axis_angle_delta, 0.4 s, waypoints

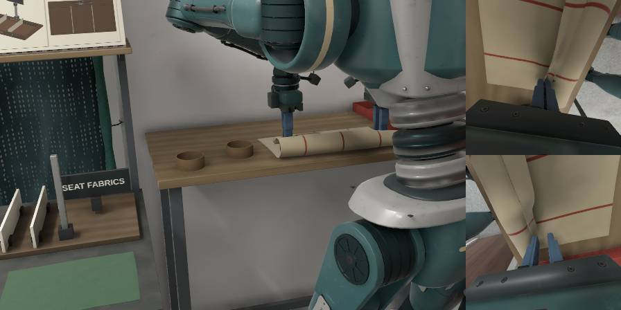R 383 -232 33, -1 -1 -100, 98 -19 -1, 18. L 436 18 45, -1 -2 -100, -98 18 0, 2. Base. Camera -662 630 427, 87 -36 -33, -40 -92 -4

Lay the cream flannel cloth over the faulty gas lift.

right position: -1.1 5.2 5.1; rotation: 0.97 -0.25 0.00 6.9; gripper: 1.8
left position: -0.1 0.0 -0.2; rotation: 0.83 0.56 -0.06 0.4; gripper: 0.0
base: 0.0 0.0 0.0
